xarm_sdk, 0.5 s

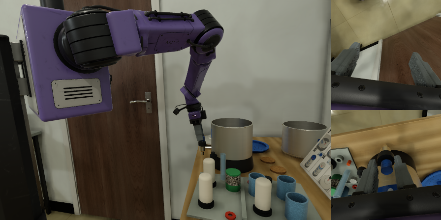R 554 -103 123, 11 -14 -98, 81 59 0, 32. L 325 385 313, 0 0 -100, 0 100 0, 94. Base. Camera -81 -647 398, 62 77 -17, 77 -64 -6
right.set_servo_cartesian([554.4, -102.9, 122.8, 179.9, 10.4, 126.2])
right.set_gripper_position(291)
left.set_servo_cartesian([325.3, 385.4, 312.5, -179.9, -0.2, 179.9])
left.set_gripper_position(850)
base.move(0.0, 0.0, 0.0)

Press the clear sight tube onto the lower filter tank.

right.set_servo_cartesian([495.0, -108.1, 182.1, 179.9, 8.7, 124.7])
left.set_servo_cartesian([325.3, 385.3, 312.5, -179.9, -0.2, 179.9])
base.move(0.3, 0.0, 0.0)
